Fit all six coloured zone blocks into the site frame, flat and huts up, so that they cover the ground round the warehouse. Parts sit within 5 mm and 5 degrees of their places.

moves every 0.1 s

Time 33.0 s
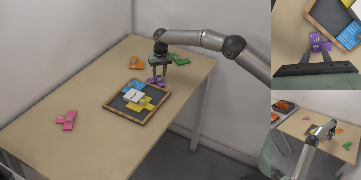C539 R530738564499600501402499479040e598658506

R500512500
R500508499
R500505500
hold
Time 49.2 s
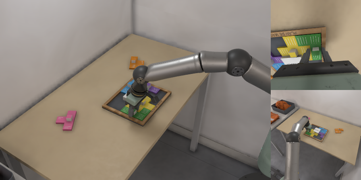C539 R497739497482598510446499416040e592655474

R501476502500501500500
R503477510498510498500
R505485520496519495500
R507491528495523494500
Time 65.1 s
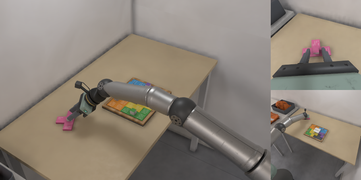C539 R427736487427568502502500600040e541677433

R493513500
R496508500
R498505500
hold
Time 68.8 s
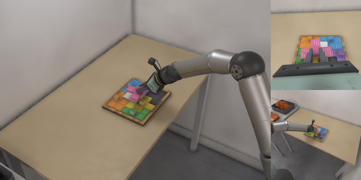C539 R506722518434568533545499589021e586633435

R549507518500507500500
R548510517499507500500
R540514513500506499500
R529517510500504499500
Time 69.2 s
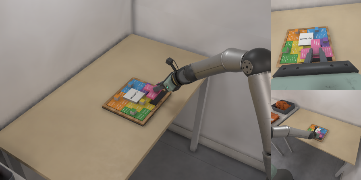C539 R525727525438568539553499585021e595632438

R514521505500502500500
R504522501
R500514500
R500504500
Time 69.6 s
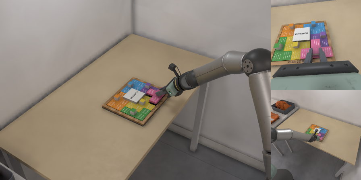C539 R527734526439568540554499584021e598635443

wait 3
R499500499
R498501498
R498502498
R499503499
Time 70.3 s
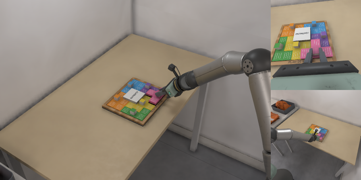C539 R526735526439568540554499584021e597635443

R499504500
R500504500
R500503500
R500503500
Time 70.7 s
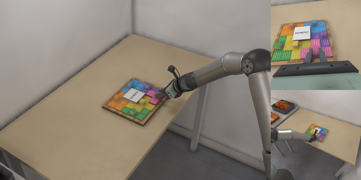C539 R526736525438568540554499584021e598636444

R500504500
R501504500
R500503500
R500503500
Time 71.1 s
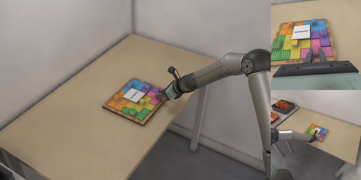C539 R526738525439568540554499584021e598637445

R500503500
hold
hold
R500502500500500500519
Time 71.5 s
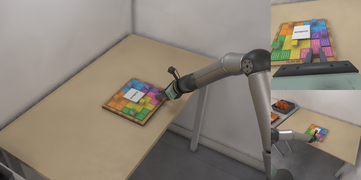C539 R526738525438568540554499584021e598637445

R500501500
R500500500
hold
hold
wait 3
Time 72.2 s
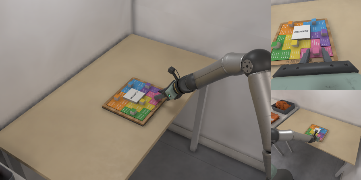C539 R526738525438568540554499584040e598637445

R500484500
R500468500500500500520
R502457496
R504455493
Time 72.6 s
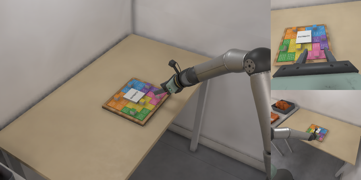C539 R527726525438568540554499584060e597631438

R508456487
R509463484
R508476487
R504489493
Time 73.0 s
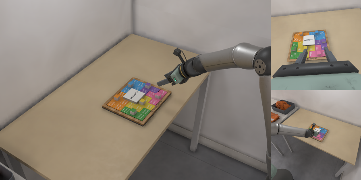C539 R530710519438568540554499584060e599623425

R502497497
hold
hold
hold
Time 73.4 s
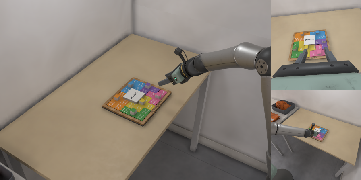C539 R531709518438568540554499584060e599622424

hold
hold
hold
hold
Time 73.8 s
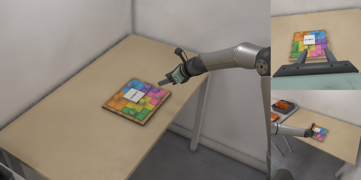C539 R531709518438568540554499584060e599622424

hold
hold
hold
hold
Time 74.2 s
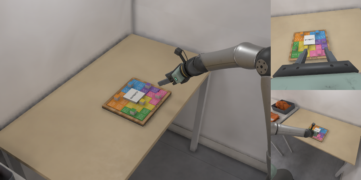C539 R531709518438568540554499584060e599622424

done
